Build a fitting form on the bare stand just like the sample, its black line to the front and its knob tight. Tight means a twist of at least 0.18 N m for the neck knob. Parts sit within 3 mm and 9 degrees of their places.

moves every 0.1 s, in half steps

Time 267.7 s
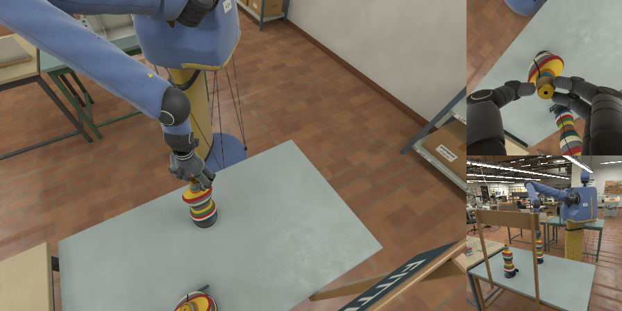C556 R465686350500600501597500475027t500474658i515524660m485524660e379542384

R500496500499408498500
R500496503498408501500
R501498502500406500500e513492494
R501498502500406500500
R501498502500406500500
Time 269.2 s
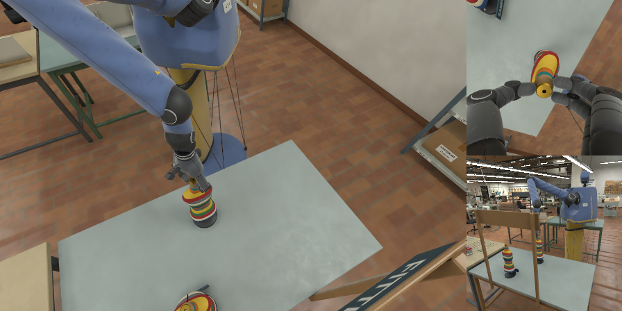C556 R465686350500600500421500562027t500474658i515524660m485524660e390528384

R500498503499406498500e510492497
R500496503500406500500
R500498503500408500500
R500498503500406500500
R500496503500406500500t500505500i500495500m500496500e513492497
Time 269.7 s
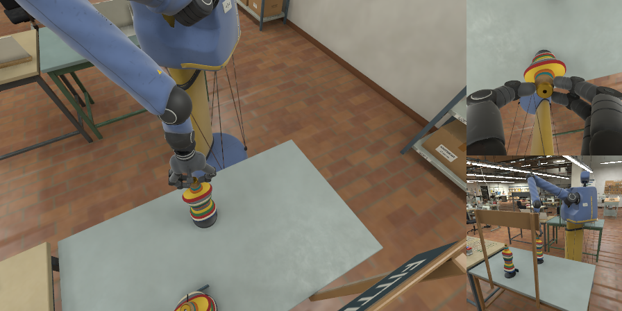C556 R465686350500600500403500476027t500474658i515524660m485524660e394523384

R500496503500406500500
R500496503500406500500t500505500i500495500m500496500
R498496504500408500500t500498500i500495500m500496500
R498496504502410499500i500499500m500495500
R498496504500436497500t500503498i500497498m500498499e507498499
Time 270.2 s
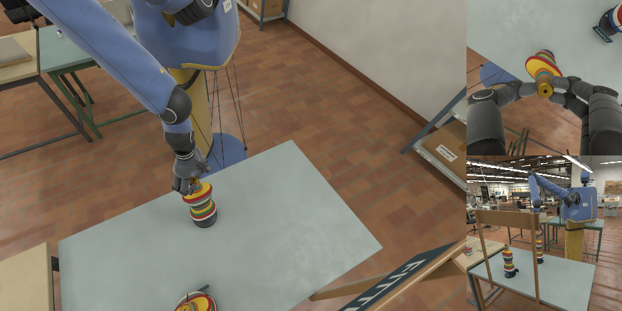C556 R465686350500600500456500410020t500476659i515520661m485518660e399518384

R500498503499474498500t500510495i500492495m500494496
R501498504t500515492i500487493m500491494
R501496504500500500500m500491495
Rt500513494i500486494m500490496
hold
R501494502500528500500t500509496i500489496m500493497
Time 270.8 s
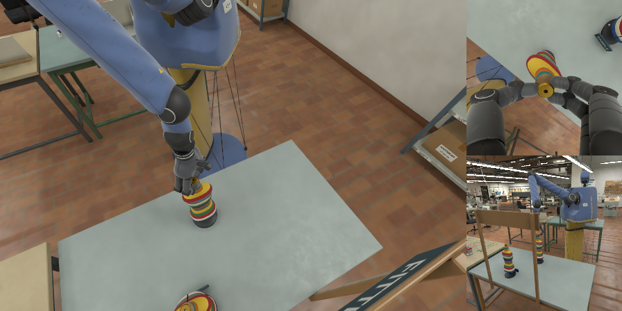C556 R465686350500600500459500409016t500480657i515519660m485516659e398518385

R501496502500568500500t500511495i500488495m500492496
R501496502500590500500t500510495i500489495
R501496502500592500500t500511494i500488494e484526493
R501496502500592500500t500513493i500487493m500490495
R500496500500592500500i500486493
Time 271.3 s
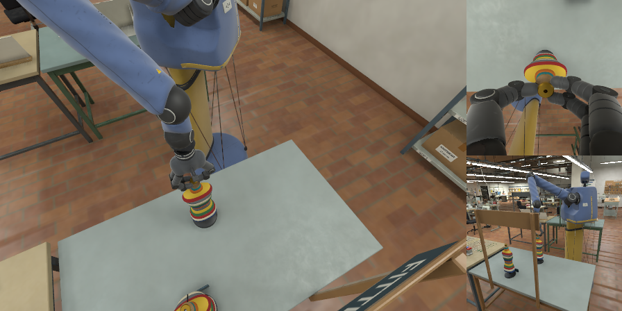C556 R465686350501600500404501471015t500480658i515519660m485516659e394522385

R498496501500594503500e486524493
R498496501501594502500
R498496501500594500500
R497498503500592500500
R497498503500592500500
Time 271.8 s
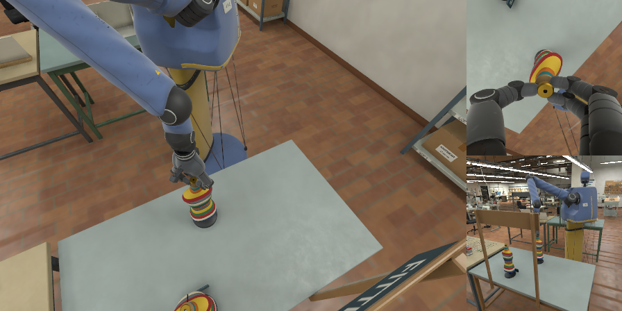C556 R466686350500600500418500557015t500479658i515518660m485516659e390527384

R497496503500594500500e488524495
R497496503500594500500
R495496504500592500500
R495496504500592500500e489522496
R495498504500592500500
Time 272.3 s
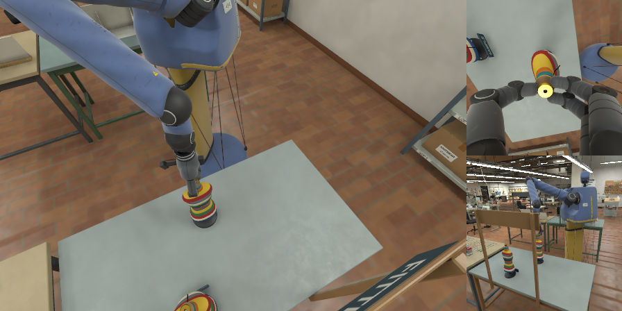C556 R466686349500600500495500600015t500479658i515519660m485516659e386531384

R497498505500592500500
R495498507500592500500e489524496
R495498507500592500500e486526496
R496498508500592500500e489522496
R496498508500592500500e492520496
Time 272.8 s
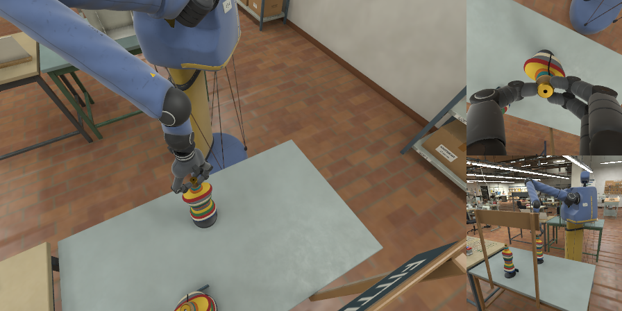C556 R465686349500600500575500566015t500479658i515518660m485516659e383536384

R498498510500592500500e492520496
R499498508500592500500e492520496
R499498508500592500500
R501498510500594500500
R501498510500592500500
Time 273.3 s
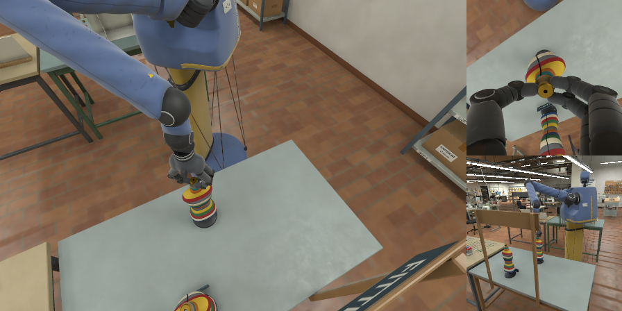C556 R465686349500600500598500482015t500480658i515518660m485516659e380540384

R501498510500592500500e492520496
R501498510500592500500e487526498
R502498509500592500500
R502498509500592500500
R502498509500592500500
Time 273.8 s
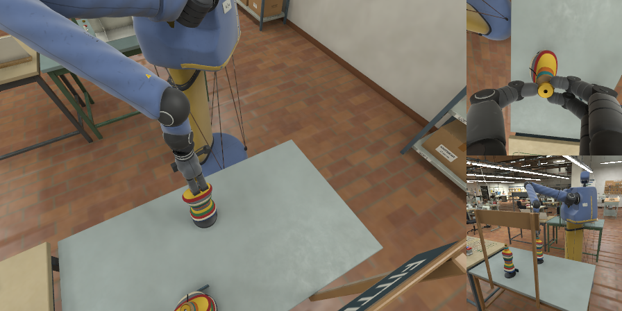C556 R464686350500600500547500411015t500480658i515519660m485516659e377545385

R502498506500574500500t500507497i500493497m500495498e496518495
R502498506500542500500t500499500i500499500m500499500
R502498506500516500500t500498500i500501500m500501500
Rt500497500i500502500m500502500
Rt500497500i500503500m500503500
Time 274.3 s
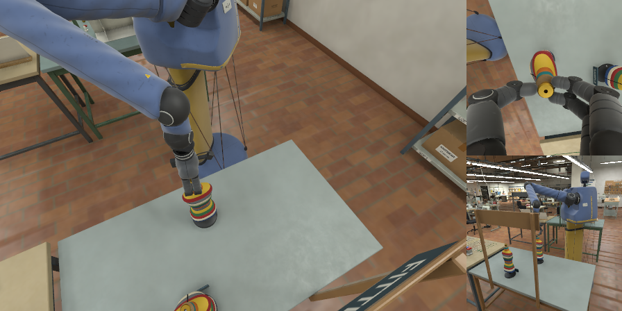C556 R465686350500600500519500402021t500477658i515521660m485519659e376547385

R501498504t500497500m500503500
Rt500499500i500502500
R500498503500496500500m500502499
R501498502500468500500
R501498502500430500500
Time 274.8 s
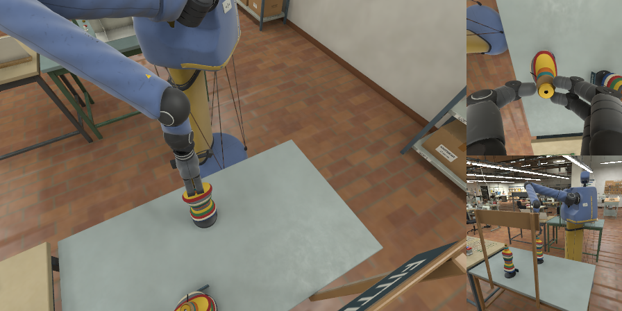C556 R465686350500600501537501407025t500475658i515524660m485522659e376546385

R501496502500410500500m500502500e509492495
R501496502500406500500m500501501
R500496503500406500500t500499500m500501501
R498498501500406500500t500499501m500501501
R500498500499406498500e509492498
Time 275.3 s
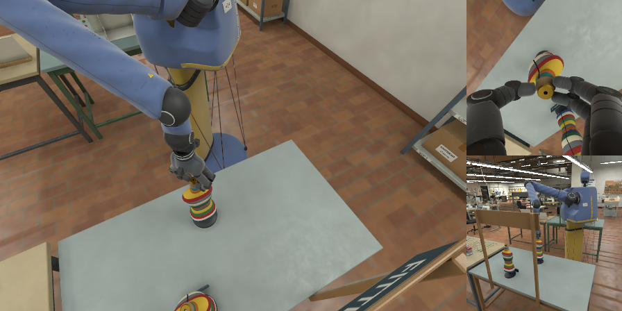C556 R465686350500600501596500472027t500474658i515524660m485524660e379541384

R501496502499406498500
R500496503500406500500
R500498503500408500500e513490494
R501498502500408500500
R500498500500406500500
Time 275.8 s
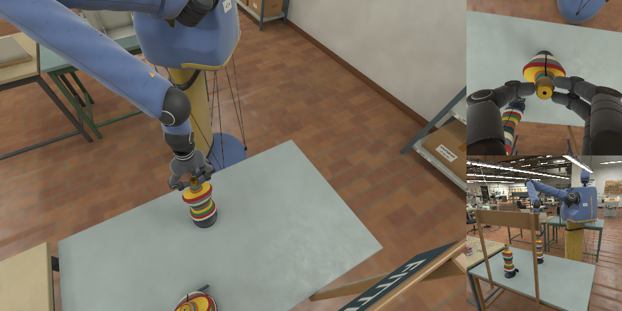C556 R465686350500600501581500559027t500474659i515524660m485524660e382537384

R501498502500406500500e512492495
R501496502499406498500
R501496502499406498500
R503496503500408500500
R503498503500406500500e515492493
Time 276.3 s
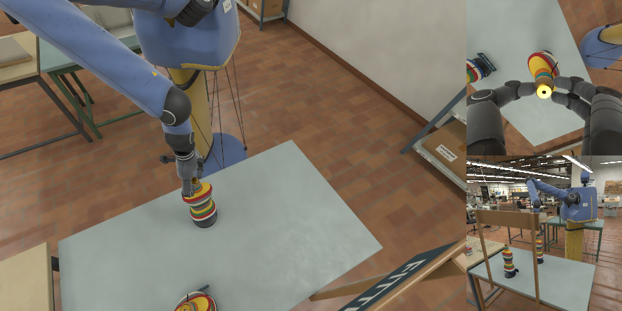C556 R465686350500600500503500600027t500474659i515524660m485524660e386532384

R501498502500406500500
R500498503500406500500
R501498504499408498500e513490497
R501496504499408498500
R500496503500406500500
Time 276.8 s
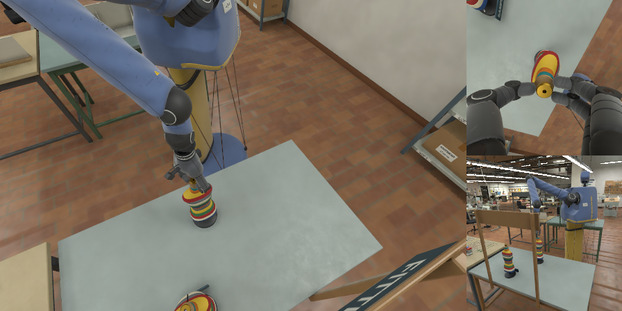C556 R465686350500600500423500564027t500474659i515524660m485524660e389528384

R500496503500406500500e513492497
R503496503499406498500
R501496504499406498500
R498496504500408500500
R500498503500408500500t500506500i500495500m500495501e516492494
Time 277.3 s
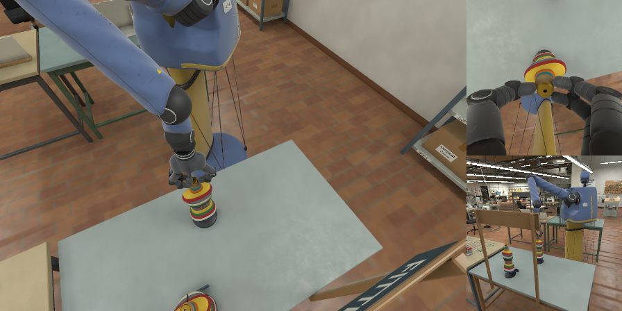C556 R465686350500600500402500478027t500474659i515524660m485524660e394523384

R500498503500406500500
R500498503500406500500i500495500m500495500
R498498504500408500500t500498500i500499500m500494500e515490496
R498498504500408500500t500502498i500497498m500498498
R498498504500432500500t500508495i500492496m500494496
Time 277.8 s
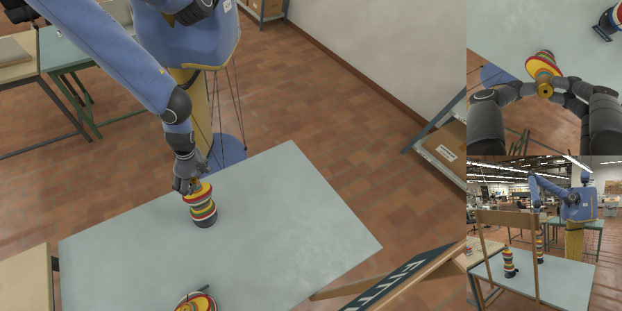C556 R465686350500600500455500411018t500478658i515520660m485518660e398519384

R500496503500470500500t500514492i500488493m500491494
Rt500514493i500487494m500490495
Rt500514493i500487494m500489495
Ri500487494
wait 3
R501492502
hold
hold
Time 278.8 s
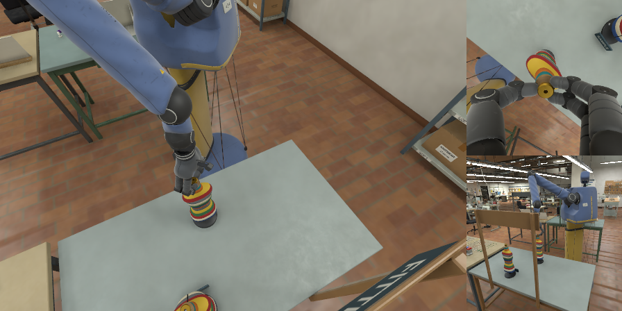C556 R465686350500600500461500408015t500480658i515519660m485517659e399518384

R501494502499540498500
R501494502499580498500
R498494501500592500500e481524496
R498494501500594500500
R498496501500594500500
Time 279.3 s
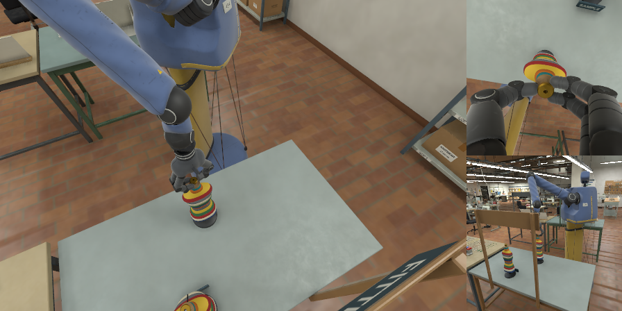C556 R465686350501600500413500451015t500480658i515518660m485516659e395522384

R498496501500592500500
R498494501500592500500e488524495
R498496501500594500500
R497496503500592500500
R497496503500592500500e488524495
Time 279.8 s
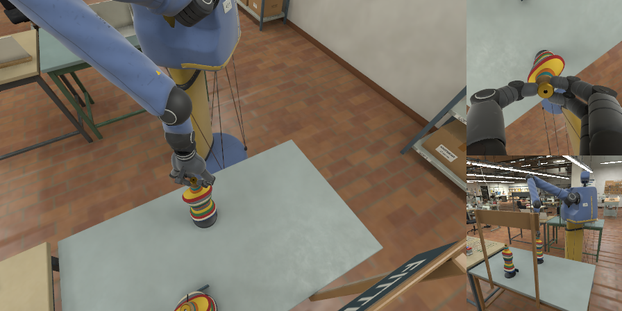C556 R466686350500600499408501538015t500480658i515518660m485516659e391526384

R497496503501594502500
R495494504500594500500
R495494504500592500500e485522497
R497494505500592500500
R497496505500592500500
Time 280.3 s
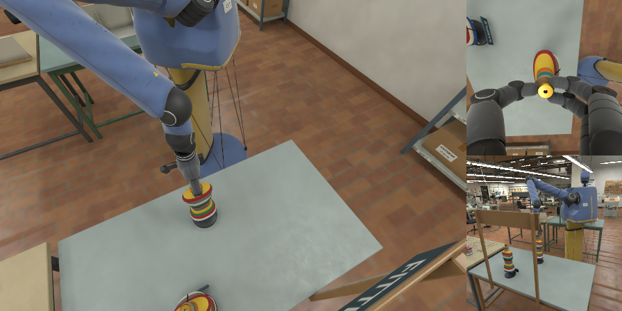C556 R466686349500600500473500596015t500480658i515518660m485516659e387531384

R497496505500592500500
R497494505500592500500e487522498
R495496507500592500500
R496496508500594500500
R496494508500594500500e490522498
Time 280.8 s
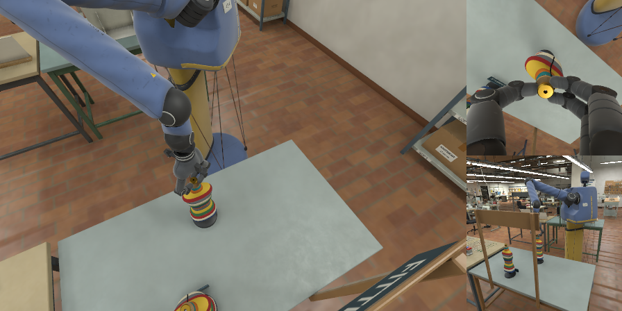C556 R465686349500600500559500581015t500480658i515518660m485516659e383535384

R496496508500594500500e487524498
R499496508500592500500e489524496
R499496508500592500500
R499496508500592500500
R501496507500592500500
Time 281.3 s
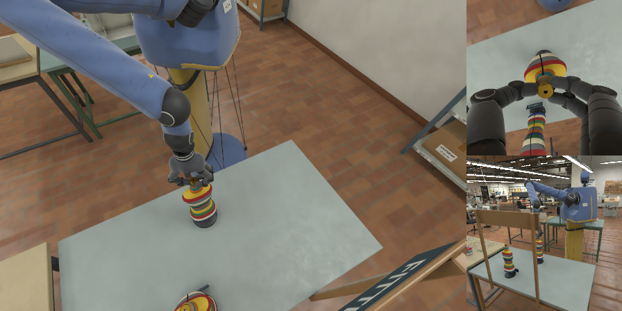C556 R465686349500600500600500504015t500480658i515518660m485516659e380540384

R501494507500592500500
R501494507500592500500e490522498
R501496507500592500500
R502496506500592500500
R502496506500592500500e492520496
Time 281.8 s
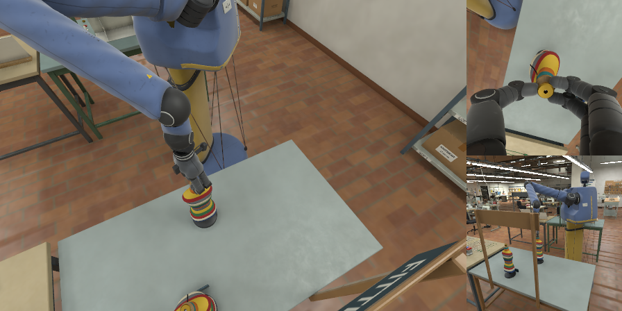C556 R465686350500600500565500424015t500480658i515518660m485517659e378544384

R502496506500592500500t500512493i500489494m500491496
R501496504500566500500t500505498i500495498m500496499
R501496504500532500500t500499500i500501500m500499500
R501496504500512500500t500498500i500502500m500501500
R500496503t500497500i500503500m500502499
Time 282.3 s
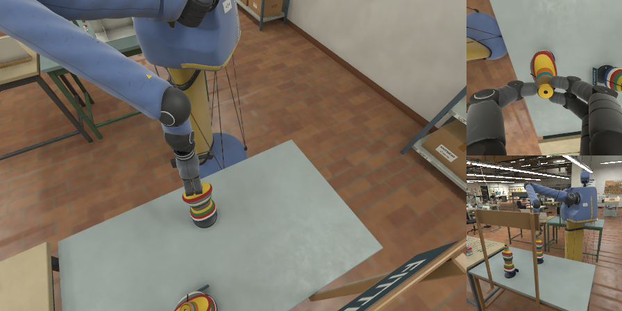C556 R465686350500600500521500402019t500478659i515519660m485519661e376546384

Rt500496500i500504500m500503499
hold
Ri500503500
Rm500502500
hold
R503500503
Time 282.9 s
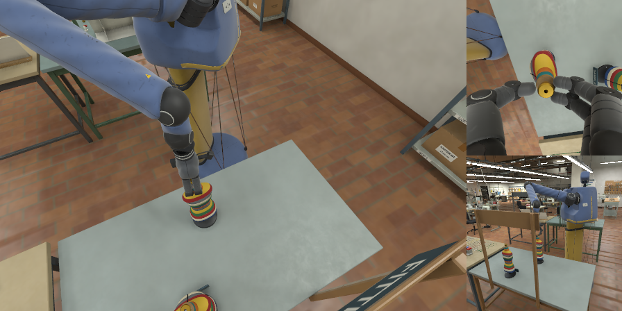C556 R465686350500600501520500402027t500474659i515524660m485523660e376546385

hold
Rt500501500
Rm500501500
hold
R500498503500486500500
R500498503500448500500
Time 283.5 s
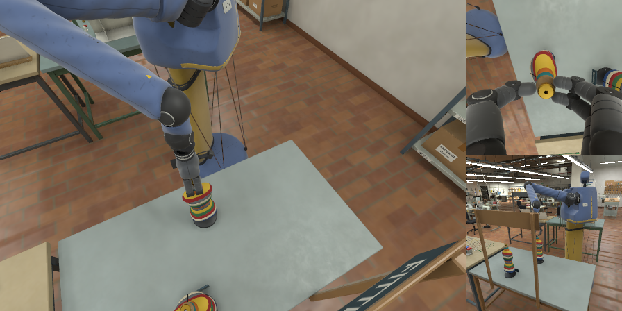C556 R465686350500600501530501405027t500475659i515525660m485524660e376546384

R500498503500418500500e507494496
R500498503500408500500i500499500
R500498503500406500500t500505500i500495500m500495500
R498498501500408500500e512488495
R500498500500408500500t500504500i500495500
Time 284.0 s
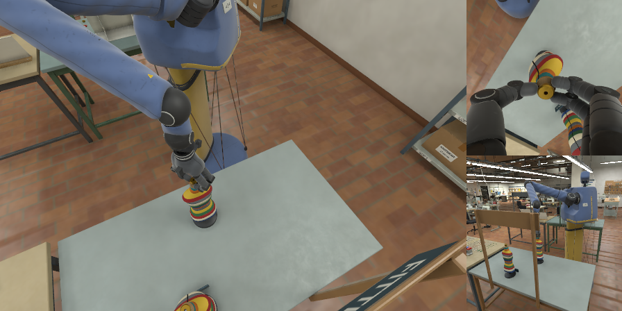C556 R465686350500600501593500464020t500478659i515520660m485521660e379542384

R501498502500406500500t500498500i500495500m500501500e509492495
R501498502500422500500i500499500
R501498502500458500500t500504497i500498498m500496498
Rt500511494i500493496m500491496
Rt500514493i500490495m500488495
